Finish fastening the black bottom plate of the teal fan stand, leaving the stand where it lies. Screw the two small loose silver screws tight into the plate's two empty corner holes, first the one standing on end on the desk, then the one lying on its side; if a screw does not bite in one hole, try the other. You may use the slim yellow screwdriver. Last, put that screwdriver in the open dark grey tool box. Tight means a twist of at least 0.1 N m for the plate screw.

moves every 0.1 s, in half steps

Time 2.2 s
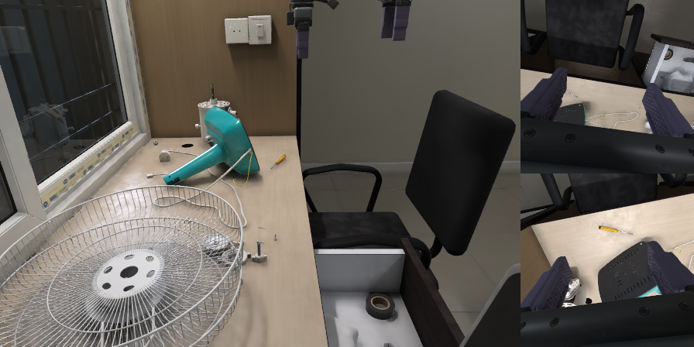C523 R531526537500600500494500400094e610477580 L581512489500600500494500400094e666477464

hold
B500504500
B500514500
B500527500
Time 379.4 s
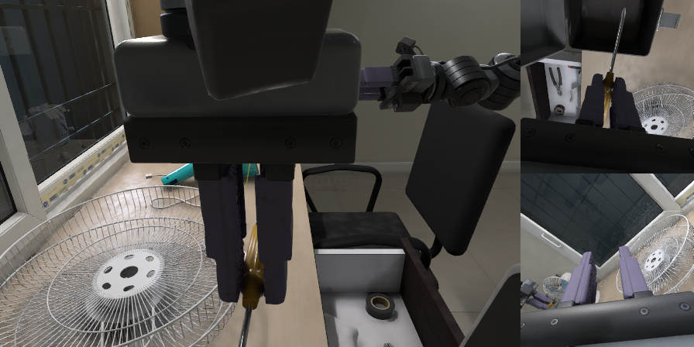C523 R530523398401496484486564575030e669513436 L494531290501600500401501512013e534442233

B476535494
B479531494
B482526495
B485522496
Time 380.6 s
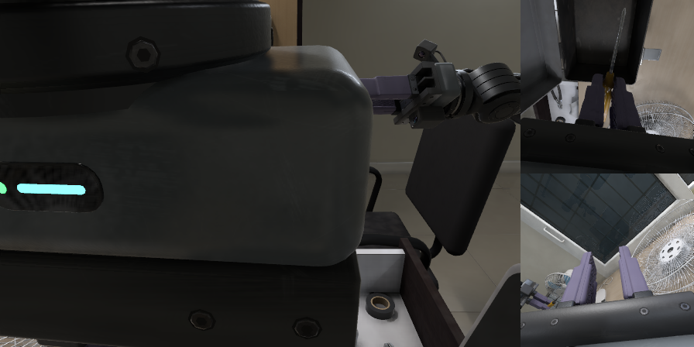C523 R528523377401496487488564576030e668513410 L489531269501600500401501515013e528442212

hold
L501520497500498500500
L504544494500496500500
L507570491500492500500
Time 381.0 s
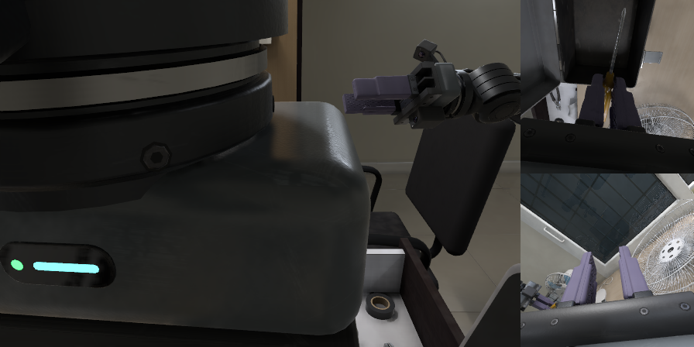C523 R528523377401496487488564576030e668513410 L489536269501600500401501513013e527443212

L508590486500490500500
L507598484501490502500
L508598486501490502500
L506596489501492502500
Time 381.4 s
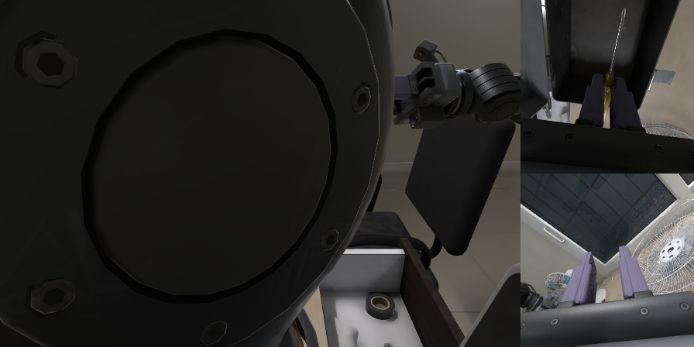C523 R528523377401496487488564576030e668513410 L491557266501600500400501506013e524445215

L505594492501494502500
L502592495
L501588497500498500500
L500586500
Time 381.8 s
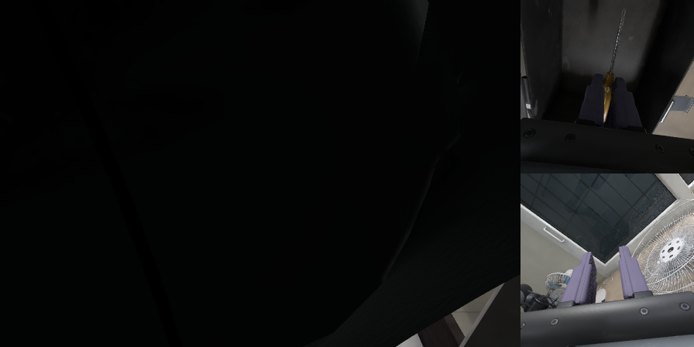C523 R528523377401496487488564576030e668513410 L492575265500600500400500503013e518452223

L500586500
L500586500e478544547
L502584499e482546548
L499572503e487544544
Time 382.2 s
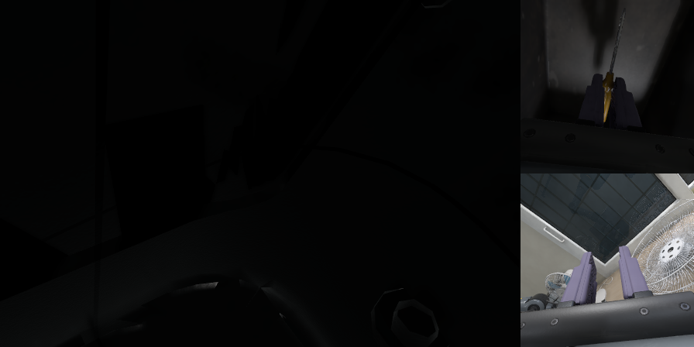C523 R528523377401496487488564576030e668513410 L492597265501600500400501503013e513463233

L502558499
L500538500
L499524498
L500518500
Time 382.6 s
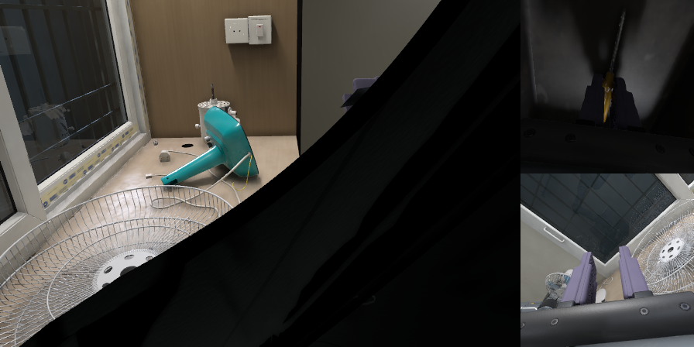C523 R528523377401496487488564576030e668513410 L492607265500600500400500502013e512469239

L500516500
L500514500
L500510500
hold
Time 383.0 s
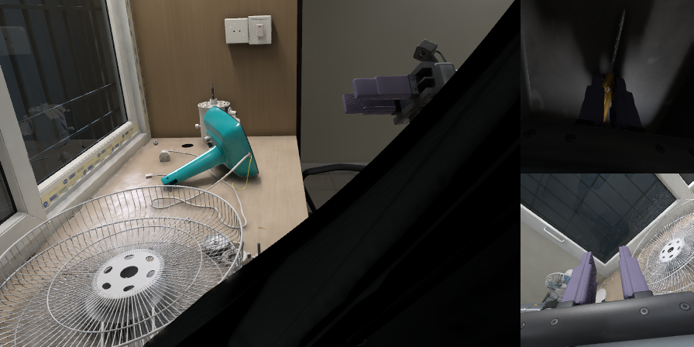C523 R528523377401496487487564576030e668513410 L492609265501600500400501503013e512471240

hold
L500504500501500502526
hold
hold
hold
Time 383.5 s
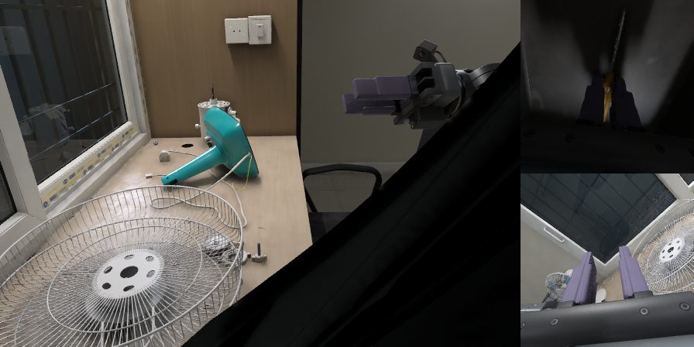C523 R528523377401496487488564576030e668513410 L492609265500600500400500502013e512471240

hold
hold
hold
hold
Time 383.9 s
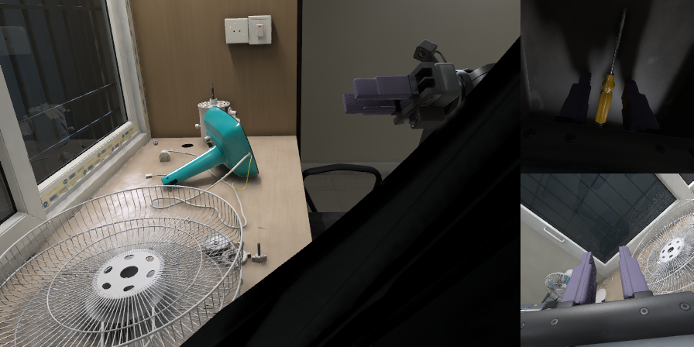C523 R528523377401496487488564576030e668513410 L492610265500600500400500502039e512472240

hold
hold
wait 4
L500490500
L500478500
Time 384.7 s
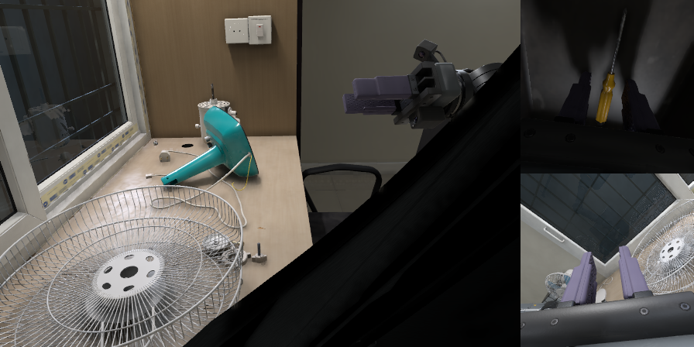C523 R528523377401496487488564576030e668513410 L492608265500600500400500503039e512471240

L500464500
L501448502
L498426501
L498408501
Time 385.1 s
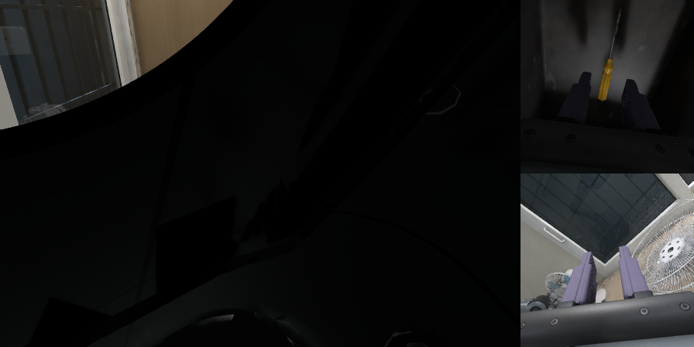C523 R528523377401496487487564576030e668513410 L492595265499600500400499503039e513463233

L499400498
L500398500499500498500
L500396500
L501394502
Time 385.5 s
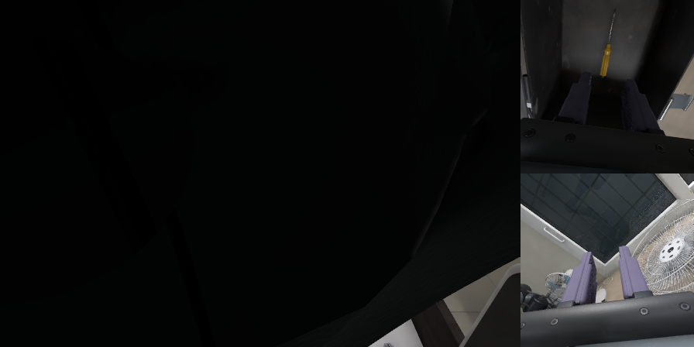C523 R528523377401496487487564576030e668513410 L492574265500600500400500503039e519451221

L501394502
L500394506
L501396508
L500400511
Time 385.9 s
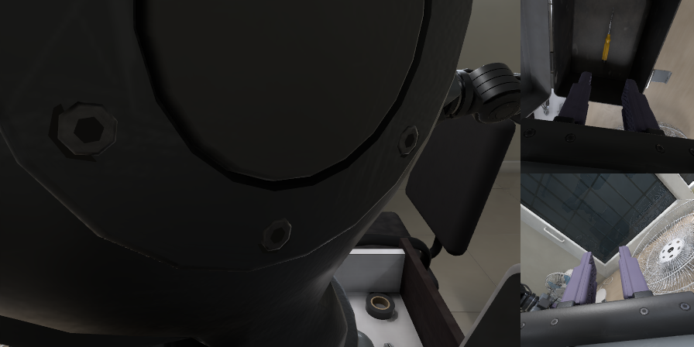C523 R528523377401496487487564576030e668513410 L492548266499600500400499503039e526443213

L501418508e515494483
L500442506e509502490
L501470502
L501492502
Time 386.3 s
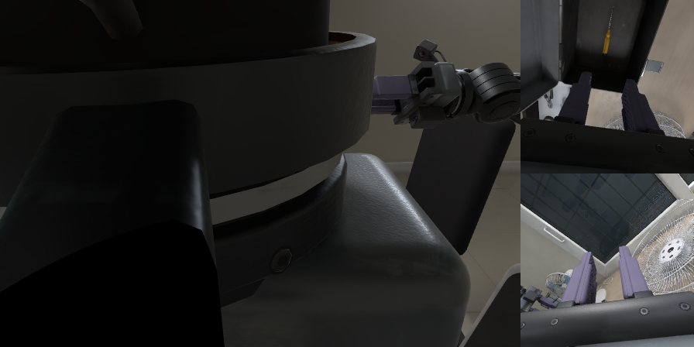C523 R528523377401496487488564576030e668513410 L492537267500600500400500503039e529442210

hold
hold
hold
hold
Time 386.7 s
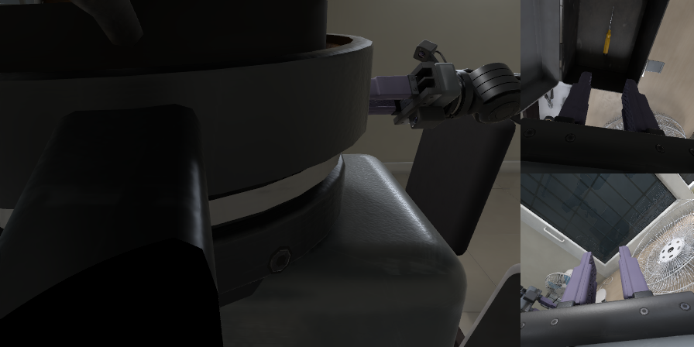C523 R528523377401496487488564576030e668513410 L492537267500600500400500502039e529442210

hold
hold
hold
hold
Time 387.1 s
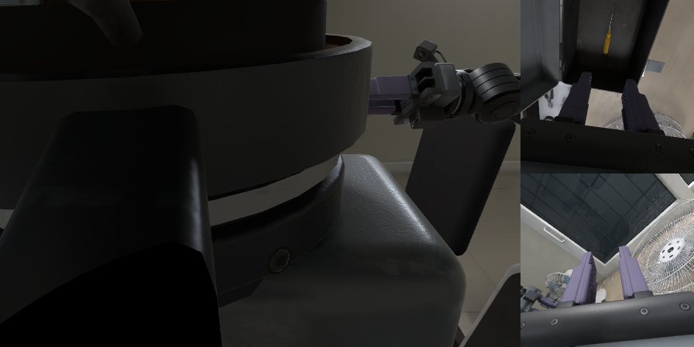C523 R528523377401496487488564576030e668513410 L492537267500600500400500502039e529442210

done
